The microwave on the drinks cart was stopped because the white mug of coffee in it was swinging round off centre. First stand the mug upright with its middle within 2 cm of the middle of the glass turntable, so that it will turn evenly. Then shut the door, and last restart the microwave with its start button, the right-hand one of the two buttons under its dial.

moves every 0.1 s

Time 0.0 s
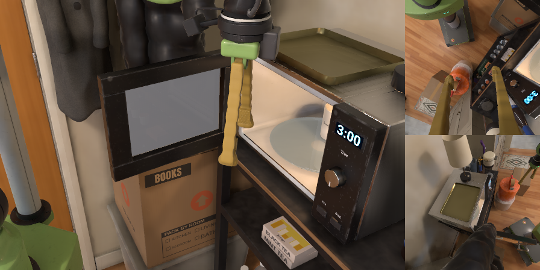C531 R513580377500600500531500595096e370491367

R499499500
R500501504500498500500
R502506508501495499500
R505515517503488498500
R508524527505482497494
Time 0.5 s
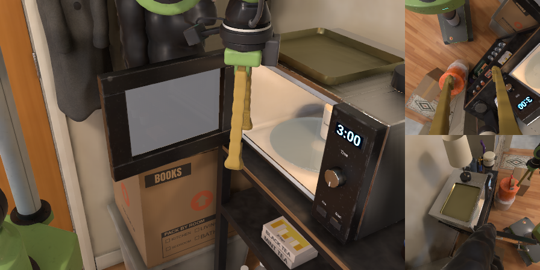C531 R515585382501600503519496598095e372491367

R512532535505476495500
R514537540506472494500
R515539543507469494500
R515539545507469494500
R515539545507468494500
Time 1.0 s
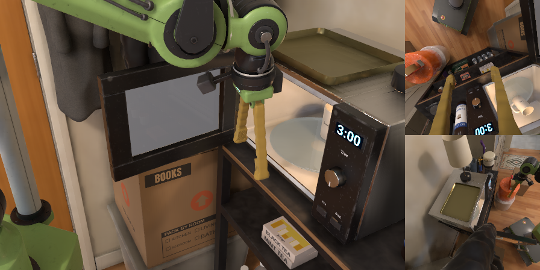C531 R523605403506599516467487593090e385489367

R514539545507468495500
R516538545506467495500
R517538545506466494500
R517537545504465493500
R519537544502464492500
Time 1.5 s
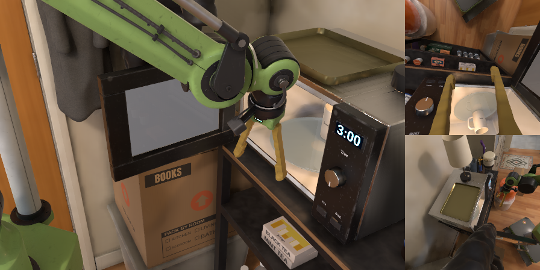C531 R532625426503596527418487556090e411489374

R521533543499463489500
R523528540495464486500
R523519535491466484500
R524511531487468481500
R524505527485470478500
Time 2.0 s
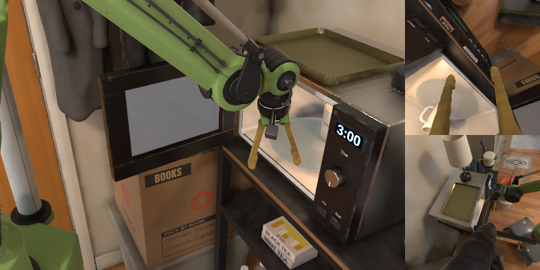C531 R543637444513597518401513501090e429494385

R522500525483472477500
R520497523482474476500
R518496521481475474500
R514496521481476473500
R512495522481477473500
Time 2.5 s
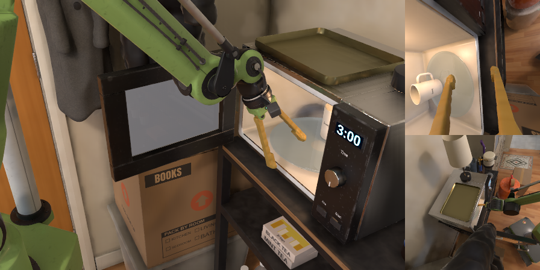C531 R555637457553585501431544443090e430496394

R511495524481477473500
R510494525481477473500
R512495530480477473500
R514496533480477474500
R517499538479477475500
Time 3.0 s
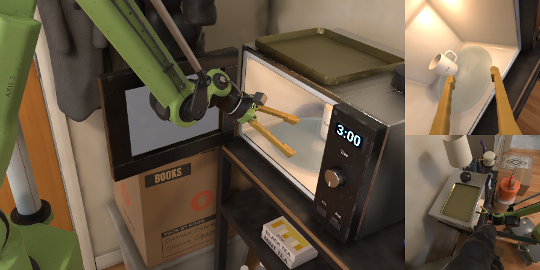C531 R562635472586551506484538409090e436501407

R520501542479477476500
R523502545478478480500
R524500543479481484500
R520497535483485489500
R514497524489490494500
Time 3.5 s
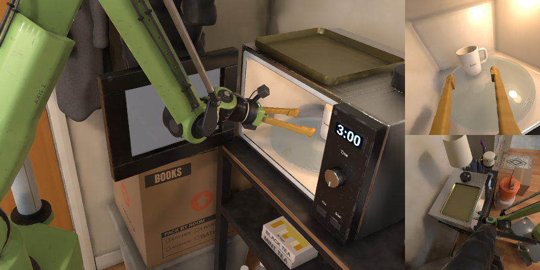C531 R573635493593530523523503403090e449513421

R507497511495495497500
R502498505
hold
R498499500500500500500
hold
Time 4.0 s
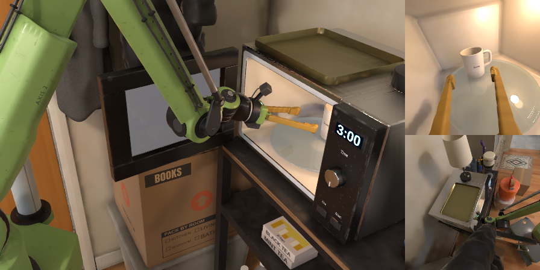C531 R575635494593529524525500403090e450514422

R502500501
R507501502501501498500
R516503505501502497500
R524504507501503495500
R528504507501504495500
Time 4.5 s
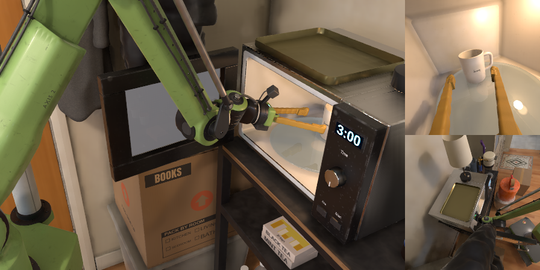C531 R583636496595524522522500403090e454518425

R526503507501504497500
R521500506500503498500
R517499505
R514500504500501499500
R511500503
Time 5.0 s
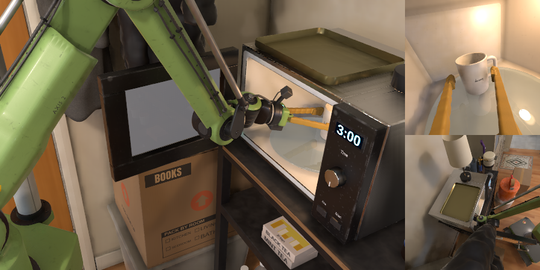C531 R593637499596521518518500402090e460525428

R509499502500501500500
R507499501500501500500
R505499501
hold
hold
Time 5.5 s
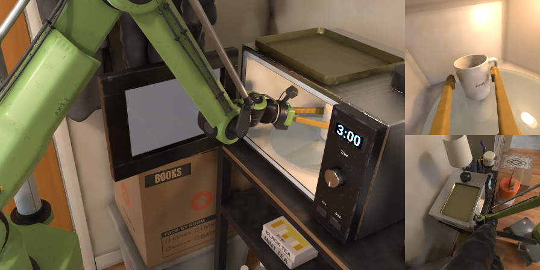C531 R597637499596521517518500402090e462526429

R498499501500500500475
hold
hold
hold
hold
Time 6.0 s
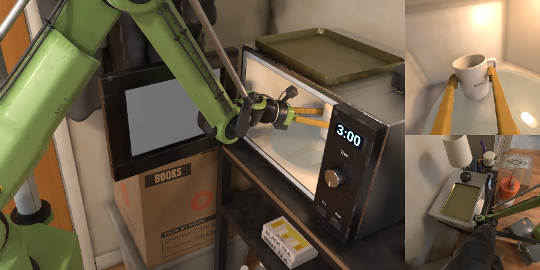C531 R596637499596521517518500402076e462526429

hold
hold
R499497501
R499494501
R499490500
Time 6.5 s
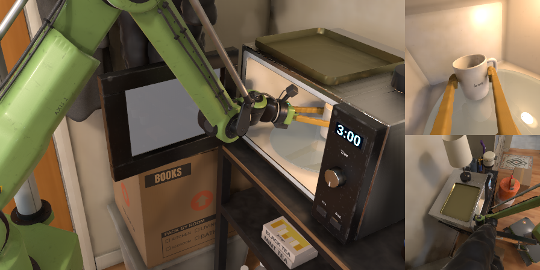C531 R596636499596522517518500402076e461525428

R498490500
R498493500
hold
R499497500500500499500
hold
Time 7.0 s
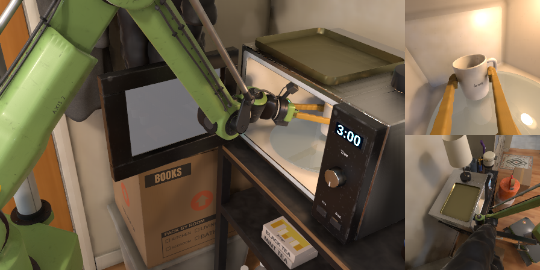C531 R596634499596521517518500402076e460524427

hold
hold
hold
R498498501
R497497501
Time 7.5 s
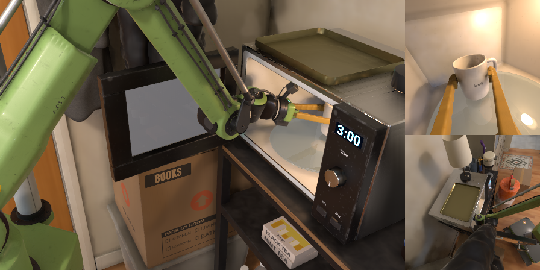C531 R596634499596521517518500402076e460524427

hold
R498498501
hold
hold
R497498499
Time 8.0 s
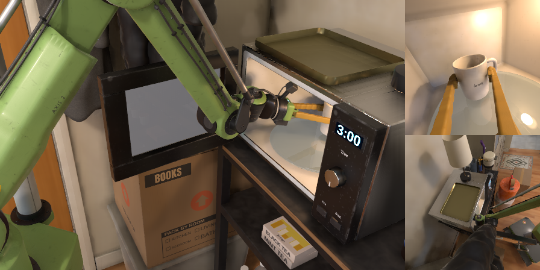C531 R596634500596521517518500402076e460524428

R495498498
R491498495
R487498492500499500500
R484498490
R482498488500498499500
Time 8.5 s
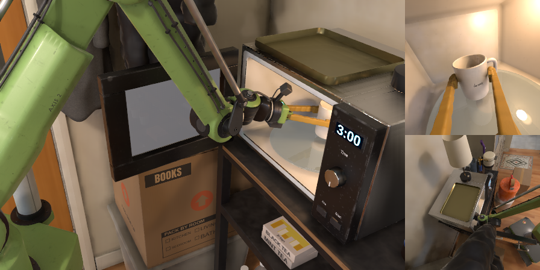C531 R590633496596521518519500402076e458521426

R484500490
R488502492500499500500
R491504495
R494505497
R497505499
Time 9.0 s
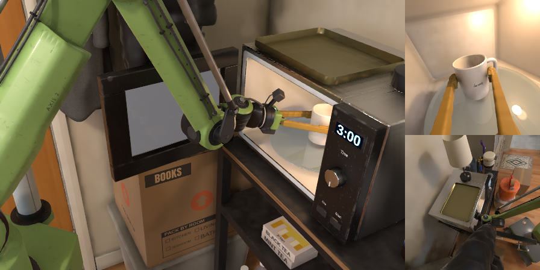C531 R586636492596521520520500402076e457520425

R498504500
R498502500
hold
R499499501
hold
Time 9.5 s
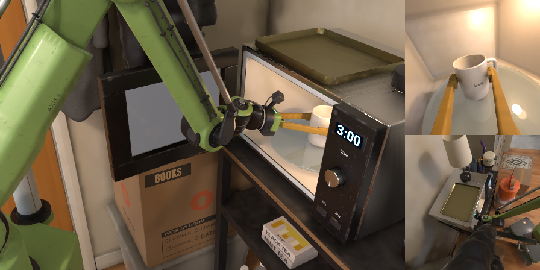C531 R586637492596521520520500402076e458521425

R499499501500500500514
R499500501500499500512
hold
hold
hold
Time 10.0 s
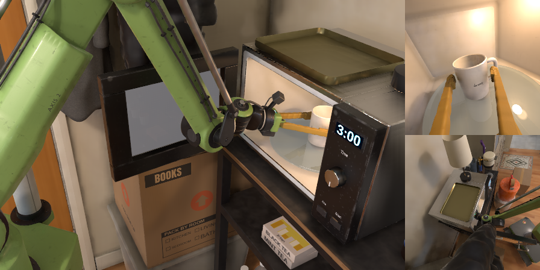C531 R586637492596521521521500402088e458521425

R496499500
R492499499
R486498498
R481498496
R476498495500500501500
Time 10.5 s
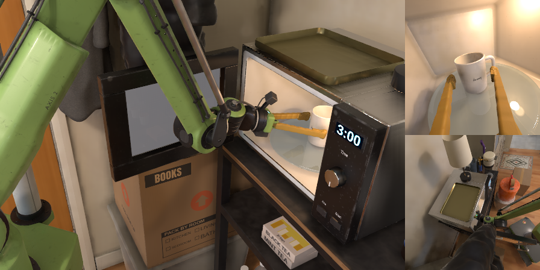C531 R580637491596521521521500402088e456519425

R471497494500499502500
R467496493499498503500
R464494491499497505500
R469494492499497505500
R478495494499498504500
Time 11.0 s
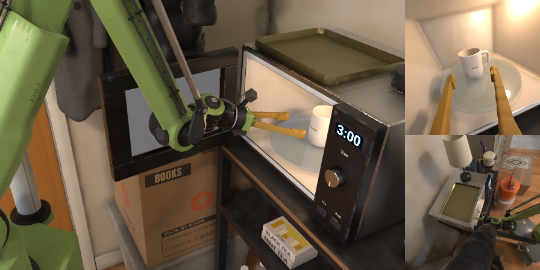C531 R564635486593528524525500403088e447511420

R488497498
hold
hold
hold
R499500500
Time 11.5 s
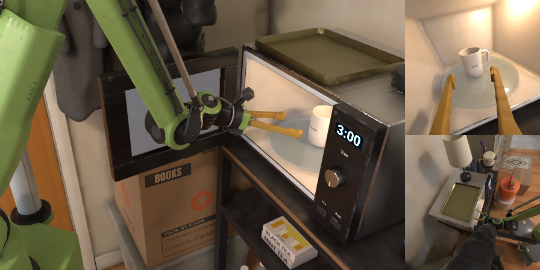C531 R562634486593529524525500403088e444510418

R499500495502500503500
R499501489505500507460
R499501480509501511460
R499502473512502515460
R498502469514502518500
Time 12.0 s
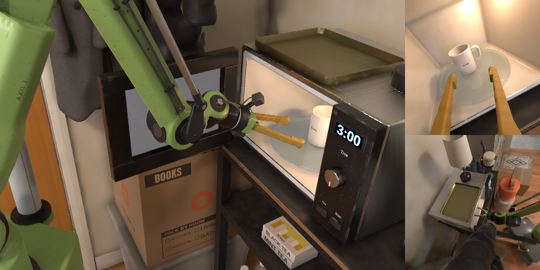C531 R563636476587542528522519404078e442505410

R497501467515503519460
R497500469515503518460
R496499469515503518460
R494498469516504518460
R493497469517504519460
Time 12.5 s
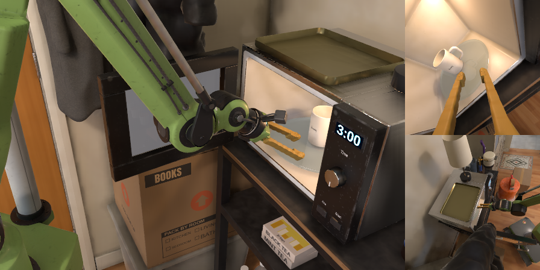C531 R561636459571559538505549413033e435498393

R490492469517504520462
R486487471517503520500
R480479478516502519500
R474473485514502518500
R465465494510502517500
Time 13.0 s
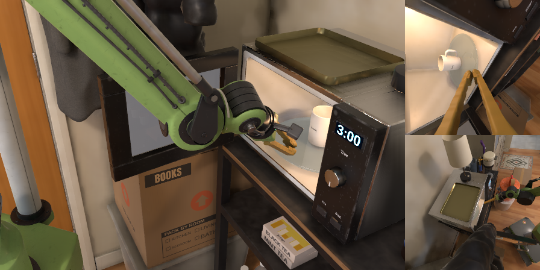C531 R552626447551568553480569430000e422492379

R457461502505502515500
R453459510500502512500
R452460516498501509500
R452462520496499507500
R452462522496498505500
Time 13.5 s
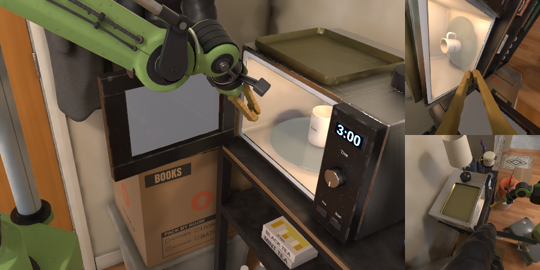C531 R528605453538578550466562429000e392489368

R452462525496497503500
R452464527495496502500
R453465527495495502500
R453466528496494501500
R452468530496493500500
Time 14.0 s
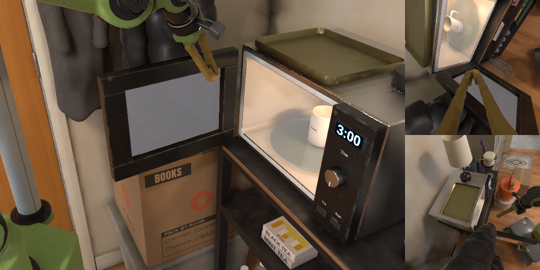C531 R503587465532583545470554422000e375491353

R451471532496491500500
R450475534496490499500
R449480536496489499500
R449489538495488498500
R453498537495487498500
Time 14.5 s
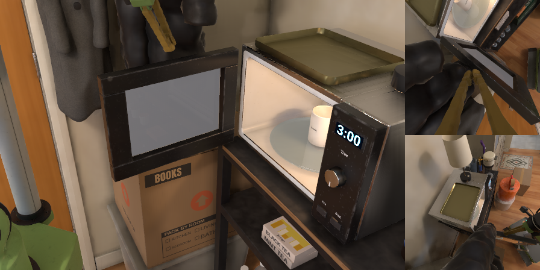C531 R478577482527587543486547413000e376493343

R459509530495487498500
R466518521494488497500
R476526511493490496500
R483529503492492496500
R491527495493495497500
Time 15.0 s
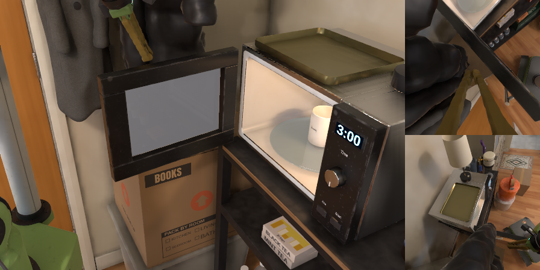C531 R465588488526590536505536407000e383492345

R499522489495498498500
R504514483498500499500
R508507480499502499500
R510503478499504499500
R514501476498505499500
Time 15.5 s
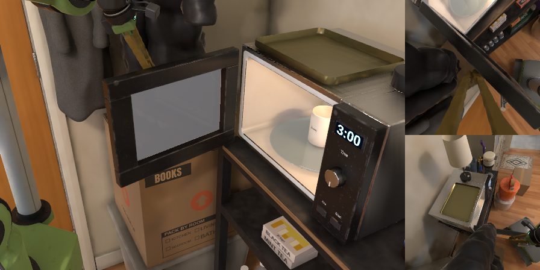C531 R469594478528590533503533406000e381492343

R519500472498507498500
R525500468498509498500
R531500465498510498500
R537500466497511498500
R542499468497511498500
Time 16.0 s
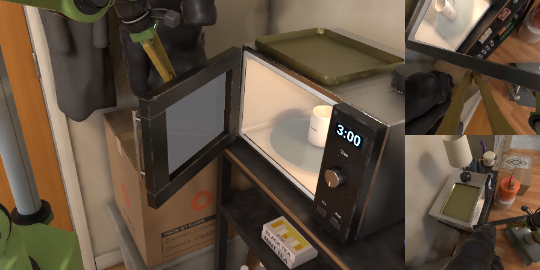C531 R483594463534590526490531405000e374493342

R545499472497511497500
R547500478497511497500
R549500482497511497500
R551499486497510497500
R551499490497509498500
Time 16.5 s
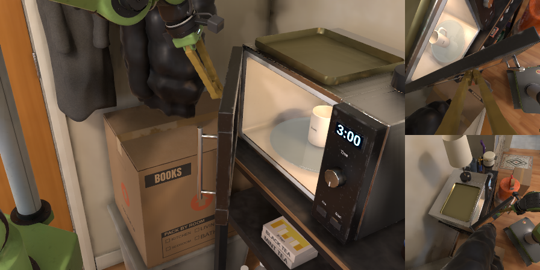C531 R511594450541590514472527408000e378491354

R547499495497507498500
R543499500497505498500
R536499502498504498500
R531499504498503498500
R525499505498502498500
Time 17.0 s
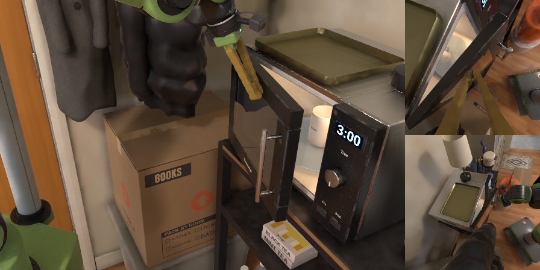C531 R530594450543590508466525409000e392489367

R520499505499502499500
R516499505499502499500
R513499504
R510499505
R508499504
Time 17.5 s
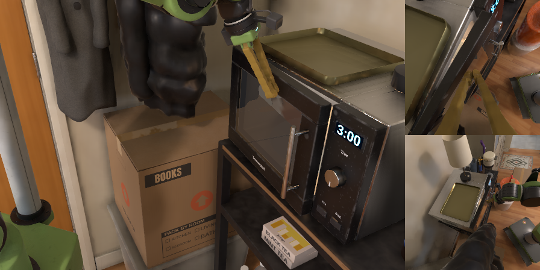C531 R540594452544590506464524410000e399489372

R506499503
R505499503
R504499503499501499500
R502499502
hold
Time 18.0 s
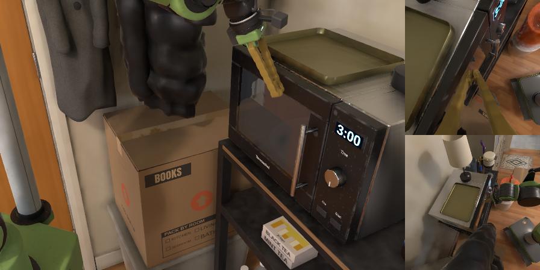C531 R543594453545589505463523410000e402489374

R499499500
hold
hold
R498503497501500500500
R496509491502502501500
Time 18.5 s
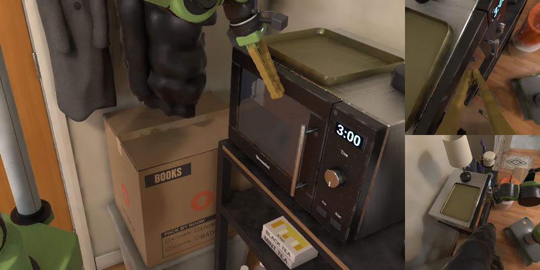C531 R543595452545589505463524410000e402489374

R494517481504504502500
R492525473506506503500
R491532465508507503500
R492536461508509502500
R495538459509510502500
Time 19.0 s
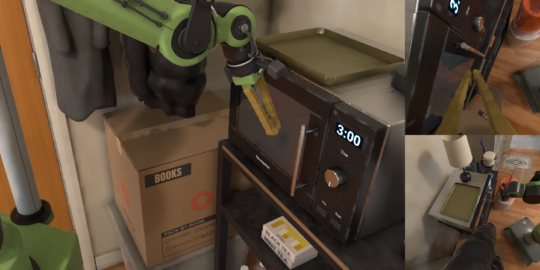C531 R539611435542590512451533419000e399489371

R499539459509511502500
R506540461510512501500
R512540464511512500500
R521540468511512499500
R528539472511512498500
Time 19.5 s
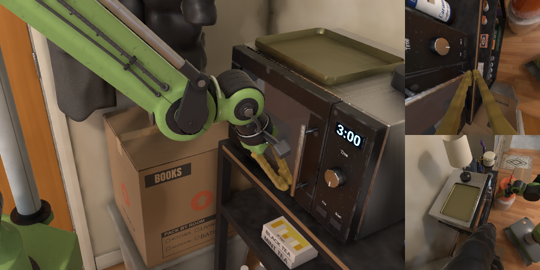C531 R546633416546586522436549440000e409489373

R533537477512512497500
R535535479511511496500
R533532482510509496500
R529527486508508496500
R521518491506506497500
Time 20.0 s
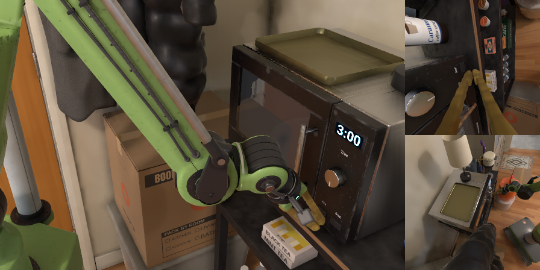C531 R564650407556578529432563462000e438496376

R513511495504504498500
R505504498
hold
hold
hold
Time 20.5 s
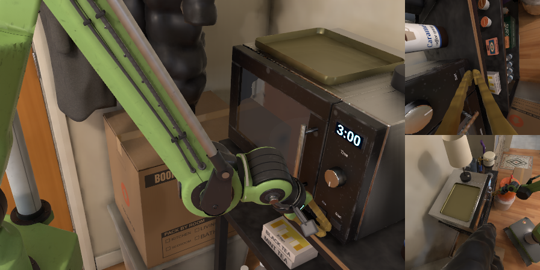C531 R566652406557576530432565465000e444498376

R500499500
R501497500
R503496500
R504496500
R505496501
